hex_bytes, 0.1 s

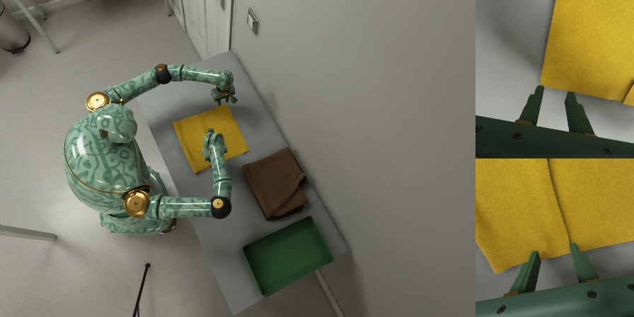R -28 1397 486, 0 100 0, 91 0 42, 46. L 8 1386 795, 0 100 1, -90 0 -43, 34. Base. Camera 2224, 6 94 33, 100 -6 0

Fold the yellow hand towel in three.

7F58C67C08008008009D3800800800800800800B1D800800800
